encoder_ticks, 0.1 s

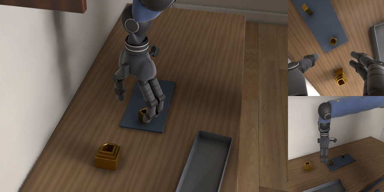R joints 132 28 -120 108 -72 32 25, 718 -125 104, 0 0 -100, -77 64 0, 96, tips 0 -64 177, 15 54 178, -15 54 178. Torso joints 369. Camera 635 784 833, 6 -79 -61, -100 -8 1
3553,2372,687,3275,1233,2413,2331,96,0,-64,177,15,54,178,-15,54,178,369

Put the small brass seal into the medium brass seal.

3571,2398,665,3301,1243,2411,2405,77,0,-55,177,15,42,178,-15,42,178,369
